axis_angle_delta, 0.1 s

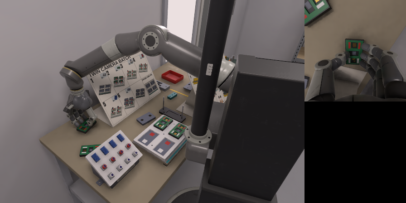R 68 718 42, 0 0 -100, 9 100 0, 31, tips 0 -29 176, 30 26 178, 0 26 178, -30 26 178. Base. Camera -575 146 739, 77 26 -59, 32 -95 0

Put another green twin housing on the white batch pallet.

position: 0.0 0.0 1.8; gripper: 1.6; thumb: 0.0 0.9 -0.3; index: 0.0 -0.4 -0.1; middle: 0.0 -0.5 -0.1; ring: 0.0 -0.5 -0.1
